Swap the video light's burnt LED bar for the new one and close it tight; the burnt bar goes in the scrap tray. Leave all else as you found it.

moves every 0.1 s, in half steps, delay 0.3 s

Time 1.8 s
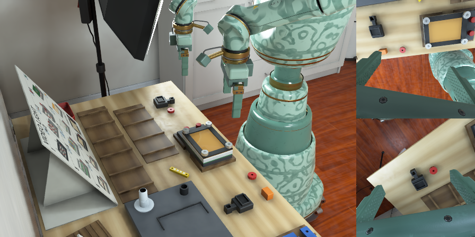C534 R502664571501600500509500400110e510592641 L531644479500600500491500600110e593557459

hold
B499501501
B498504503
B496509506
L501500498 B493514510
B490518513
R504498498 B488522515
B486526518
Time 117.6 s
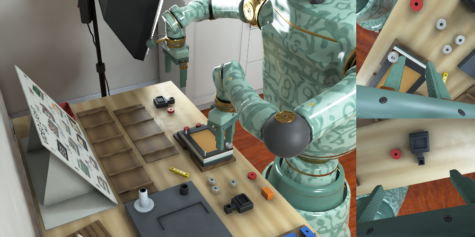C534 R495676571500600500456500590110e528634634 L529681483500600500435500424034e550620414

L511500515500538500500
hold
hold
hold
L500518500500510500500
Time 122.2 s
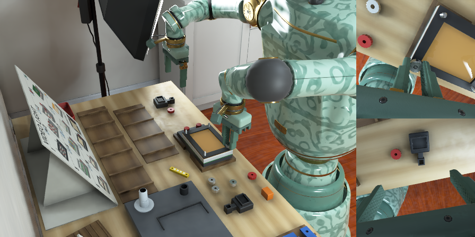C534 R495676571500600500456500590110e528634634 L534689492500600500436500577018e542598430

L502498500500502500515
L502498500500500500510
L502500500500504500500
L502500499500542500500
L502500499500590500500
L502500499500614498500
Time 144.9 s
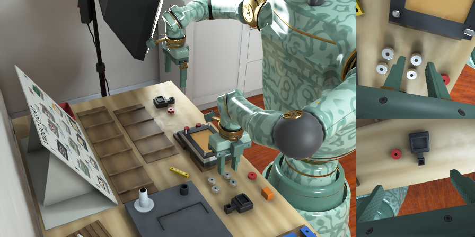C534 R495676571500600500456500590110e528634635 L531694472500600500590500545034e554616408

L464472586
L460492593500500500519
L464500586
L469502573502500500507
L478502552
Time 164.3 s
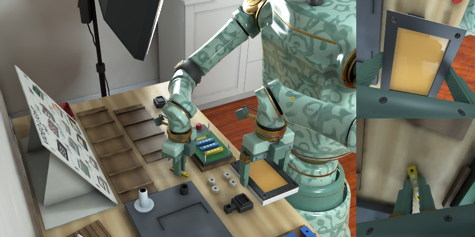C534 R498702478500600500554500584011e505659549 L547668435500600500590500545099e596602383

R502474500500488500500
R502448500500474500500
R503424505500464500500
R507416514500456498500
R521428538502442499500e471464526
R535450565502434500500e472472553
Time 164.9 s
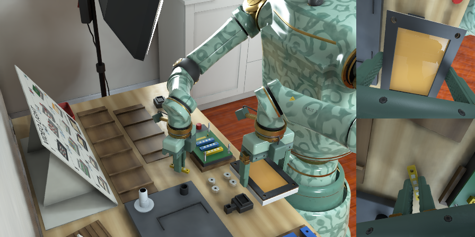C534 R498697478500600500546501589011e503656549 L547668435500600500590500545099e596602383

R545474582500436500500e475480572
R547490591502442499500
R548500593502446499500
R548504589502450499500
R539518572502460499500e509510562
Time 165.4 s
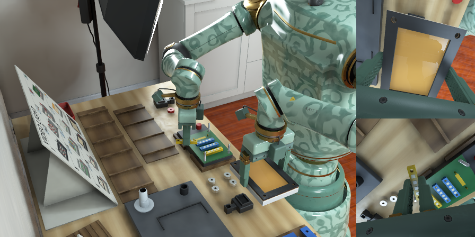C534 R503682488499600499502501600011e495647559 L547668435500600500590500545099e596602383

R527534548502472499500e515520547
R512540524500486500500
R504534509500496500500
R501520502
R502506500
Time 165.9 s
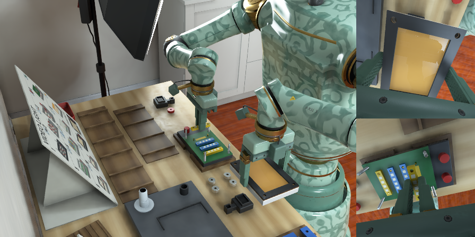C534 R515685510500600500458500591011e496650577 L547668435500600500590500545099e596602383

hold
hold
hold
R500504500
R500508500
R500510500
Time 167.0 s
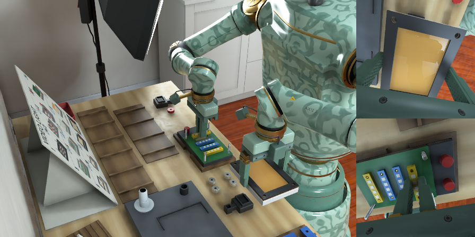C534 R515693511500600500456500590011e500656579 L547668435500600500590500545099e596602383

R500510500
R500510500
hold
R502498500
hold
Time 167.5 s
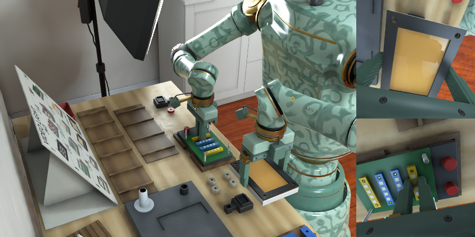C534 R515696511500600500456500590011e502658579 L547668435500600500590500545099e596602383

hold
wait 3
R500500502500500500514
R500500502500500500504
hold
hold
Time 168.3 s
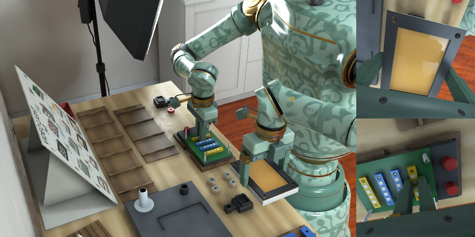C534 R515696511500600500456500590011e502658579 L547668435500600500590500545099e596602383

R502496500
R502484500
R502468500500498500513
R500454500
R500446498500500500529
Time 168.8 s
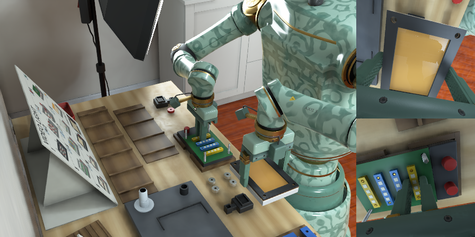C534 R515695511500600500456500590015e502658579 L547668435500600500590500545099e596602383

R500450498
R502460500
R501478502
hold
hold
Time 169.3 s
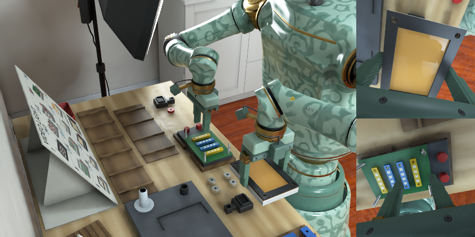C534 R515683511500600500455500590044e495648577 L547668435500600500590500545099e596602383

hold
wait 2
R495498519500500500506
R487498542500500500516e509504546 L499498504
R479498565e517504572 L492500523
R476498578500500500511e523496588 L482502545
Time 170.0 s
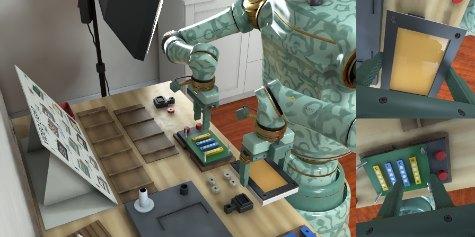C534 R515682511500600500456500590044e494646577 L547668435500600500590500545099e596602383

R473498590e532490601 L472504569
R471498596500500500511e543486608 L464504586
R470498600e551478608 L459506597
R470498600502500500511e556470603 L458506601
R471498598 L457506603
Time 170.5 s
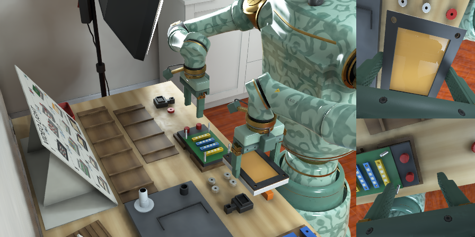C534 R510681528500600500456500590071e499645597 L544669443500600500589500545099e585600387

R469498597502500500510 L457506603
R472498594 L457506603
R474496584500500500505 L455506602
R480496569 L455508602
R485496552 L458510601
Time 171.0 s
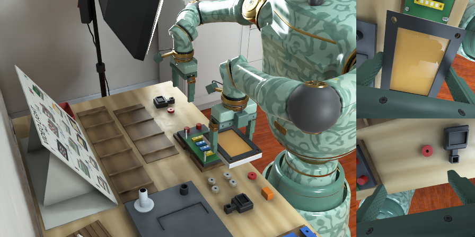C534 R501681557500600500456500590103e514635625 L531672473501600499590500545099e558598405

R489498534501500502500 L463524588
R495498519 L470538569
R498498508 L483546541
L494540517
L500524502
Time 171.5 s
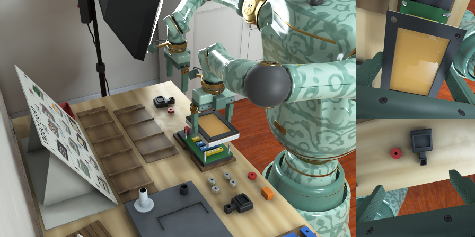C534 R496680571500600500456500590108e524615636 L520676498501600499590500545099e542601430

hold
hold
L500498500
hold
L500502500
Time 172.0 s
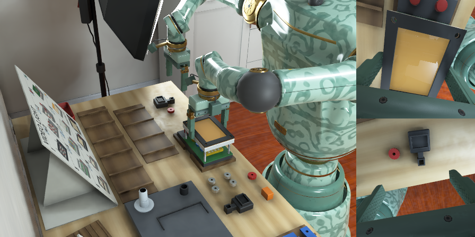C534 R496680572500600500456500590108e525613637 L518683502500600500590500545099e539607436

L500508500
L500510500
L500508500
L502508500
L502508500
L502508500
L500508500
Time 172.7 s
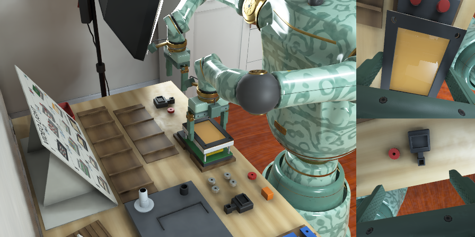C534 R496680572500600500456500590108e525613637 L518685502500600500590500545099e539609436

L500508500
L502508500
L502510500
L500510500
L500508500
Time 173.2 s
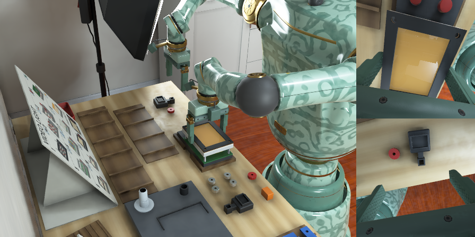C534 R496680572500600500456500590108e525613637 L518688502500600500590500545099e539611436

L502508500
L502508500
L500508500
L500508500
L502508500
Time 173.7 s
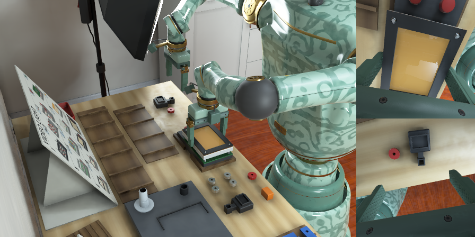C534 R496680572500600500456500590108e525613637 L518691502500600500590500545099e539613437

L502506500
hold
hold
L502500499500500500514
hold
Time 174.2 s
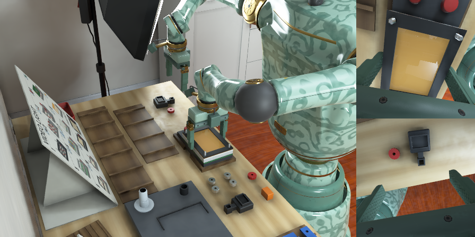C534 R496680572500600500456500590108e525613637 L518694502500600500590500545099e539615437

hold
L500500500
hold
L500482500
L502456500500500500486
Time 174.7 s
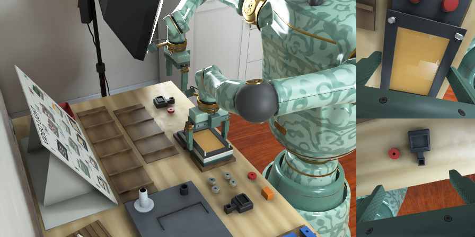C534 R496680572500600500456500590108e525613637 L518694502500600500590500545110e539615437

L503442482
L503442457500500500468
L504460429e528478433
L505486408500500498465
L506504396
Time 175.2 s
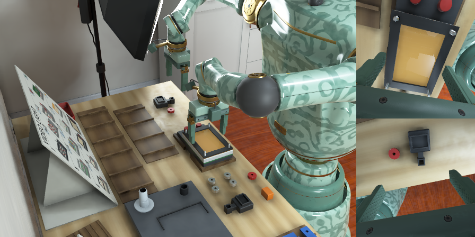C534 R496680572500600500456500590108e525613637 L518687500499600500590500545096e539609435

L506510394498500500492
L505524408
L504544429
L503552457
L503546482
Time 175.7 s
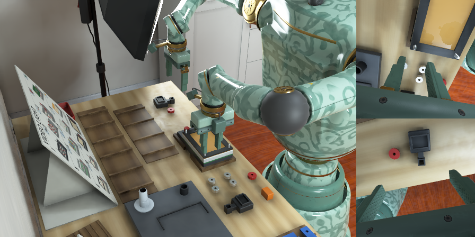C534 R496680571500600500456500590108e525613637 L519682479500600501590500545034e550607414

L501528496500500500500
hold
hold
hold
hold
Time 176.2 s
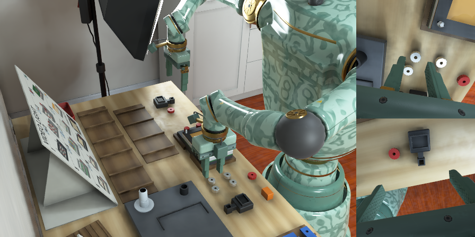C534 R496680572500600500456500590108e525613637 L520694466500600500590500544034e555615407

hold
hold
L500498502
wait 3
L502518500
L502536500
L502538500
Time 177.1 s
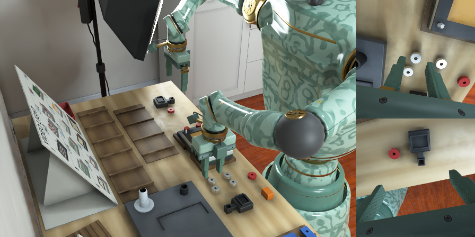C534 R496680572500600500456500590108e525613637 L520694466500600500590500544034e555615408

L502526500
L502514500
hold
hold
L500500500500500500476
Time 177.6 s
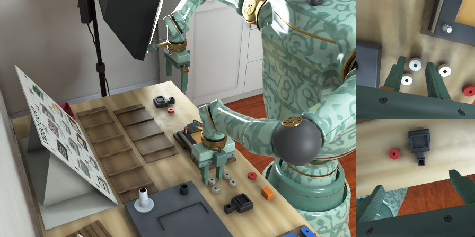C534 R496680571500600500456500590108e525613637 L520701466500600500590500544034e554620408

hold
hold
hold
hold
hold
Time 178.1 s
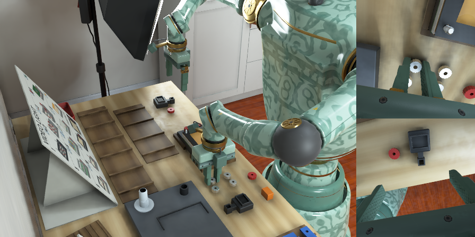C534 R496680572500600500456500590108e525613637 L520702466500600500590500544018e554621409

L500474498500462500500
L500448498500424502500
L502434500500404500500
L501434502500396500500
L499440506500392500500
L497450512500392500500
L496458524500392500500
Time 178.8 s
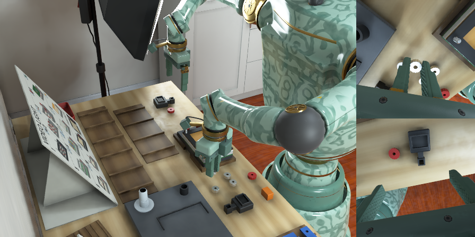C534 R496680572500600500456500590108e525613637 L520691466499600500553500585018e554612408

L493466537500392500500
L489480551500392500500
L487492561500396500500
L488498555502416500500
L490500539501438502500
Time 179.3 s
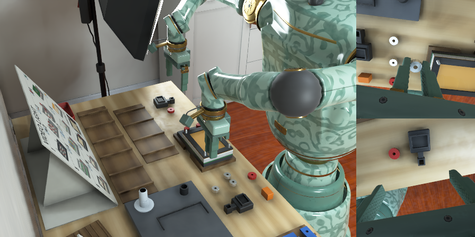C534 R496680572500600500456499590108e525613637 L518679473500600499456501590018e551596414

L495500519500466502500
hold
hold
L500498500502500500500
hold
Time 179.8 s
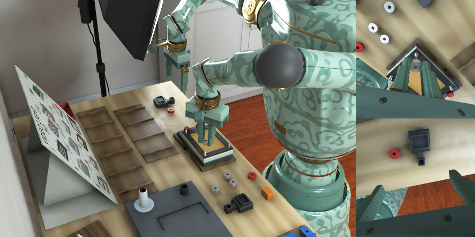C534 R496680572500600500456499590108e525613637 L516679483500600499414500551018e545589428

L502500500
L502504500500496500500
L500508498500490500500
L500510498500488500500
L500512500500490500500
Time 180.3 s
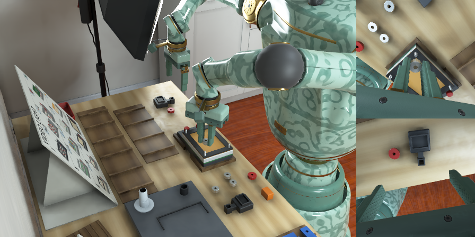C534 R496680572500600500456500590108e525613637 L516679483500600500414500551018e546589427

L500512500500490500500
L500510500500488500500
L500510500500490500500
L500510500500494500500
L500510500500496502500
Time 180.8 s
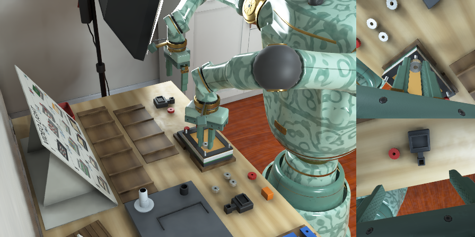C534 R496680572500600500456500590108e525613637 L516682483500600500409500541018e545590428

L500510500500496502500
L502510500
L502510500
L502510500
L500510500
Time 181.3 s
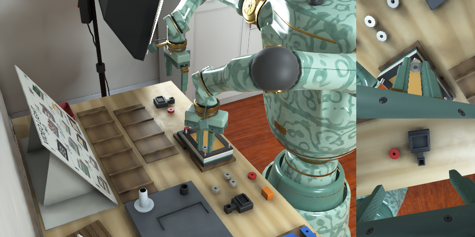C534 R496680572500600500456500590108e525613637 L515685483500600500407500536018e544592429

L500510500
L500510500
L502508499
L502504500
hold
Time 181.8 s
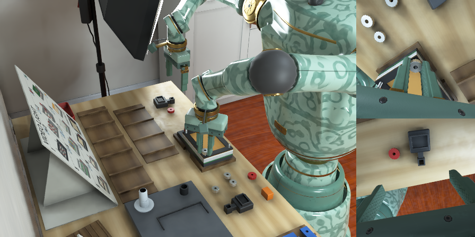C534 R496680572500600500456500590108e525613637 L515688483500600500407500536018e543594429

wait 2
L502504500500550498500
L502504500500598498500
L502504500500616500500
L502504500500618500500
L502504500500618498500
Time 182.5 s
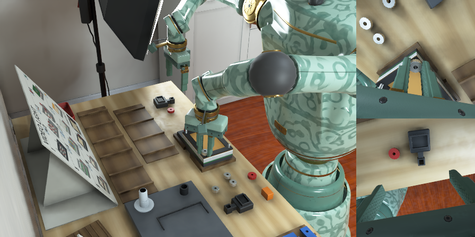C534 R496680572500600500456500590108e525613637 L515689483500600500413500549018e543595429

L502504500499620498500
L500502500498620500500
L500502500500618500500
L500502500500618498500
L500502500500620500500
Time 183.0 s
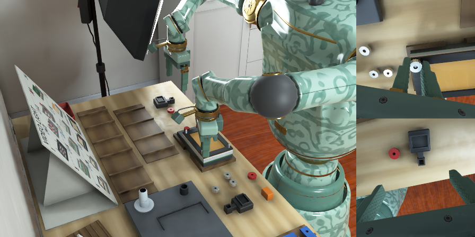C534 R496680572500600500456500590108e525613637 L515689483500600500502500600018e544604424

L500502500500620500500
L500502500500618500500
L500502500500618500500
L500500500500620500500
L500500500500620500500e505536495
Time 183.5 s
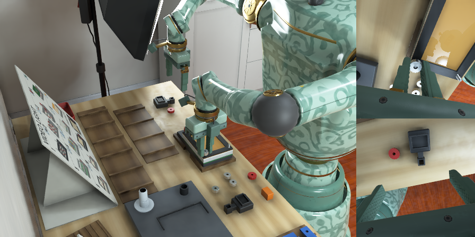C534 R496680572500600500456500590108e525613637 L515689483500600500590500545018e545613421

L500500500500618500500
L500500500500618500500
L500500500500618500500
L500500500500616500500
L500500500500616500500
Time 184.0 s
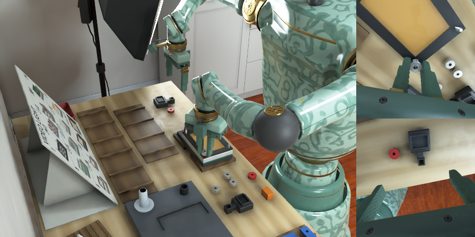C534 R496680572500600500456500590108e525613637 L516689483500600501581500441018e547621419

L500498502500618500500
L500498502500618500500
L500498500500618500500e507532504
L500498500500618500500
L500498500500616500500
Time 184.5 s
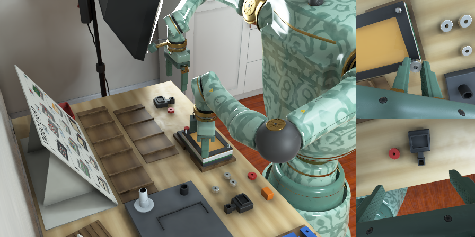C534 R496680571500600500456500590108e525613637 L516689483500600500485501401018e548628419

L500498500500608500500
L500498500500570500500
hold
hold
hold
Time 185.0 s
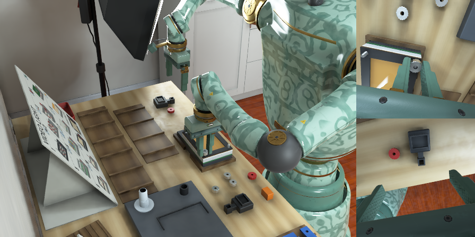C534 R496680572500600500456500590108e525613637 L515689483500600500406501465018e550636420

L500498502500500500515
L500498500500500500510
hold
L502500500
L502500500500474500500
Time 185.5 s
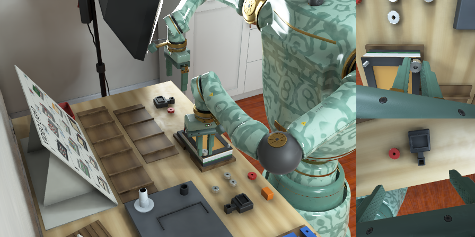C534 R496680571500600500456499590108e525613637 L515689483500600500403501477018e550637420

L502500500500426500500
L502498500500392502500
L502498500500380502500
L500498500500380500500e494476499
L500498500500380500500
